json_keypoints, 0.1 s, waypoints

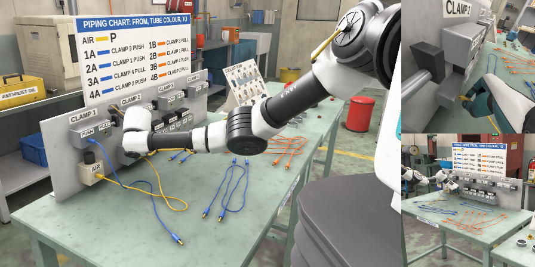R 393 -713 57, 32 -25 -91, -63 -78 -1, 0, tips 16 40 123, 16 54 126, 6 45 63, -10 43 56, -22 42 51. Base. Camera 374 247 528, -18 -91 -38, -98 20 1
{"arm": {"points": [354.3, -682.6, 166.4, 399.4, -705.3, 57.1, 386.9, -720.9, 57.0], "thumb": [15.5, 40.3, 123.4], "index": [16.2, 54.1, 125.7], "middle": [6.4, 45.4, 63.1], "ring": [-10.1, 42.9, 56.1], "little": [-22.0, 42.0, 51.1]}, "base": [0.0, 0.0, 0.000]}

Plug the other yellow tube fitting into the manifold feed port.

{"arm": {"points": [358.3, -685.1, 169.1, 404.5, -708.3, 60.4, 391.7, -724.3, 60.3], "thumb": [21.4, 73.1, 105.5], "index": [24.2, 18.2, 103.7], "middle": [6.3, 45.5, 63.1], "ring": [-10.3, 43.1, 55.8], "little": [-21.7, 42.0, 51.1]}, "base": [-0.1, -0.2, 0.000]}
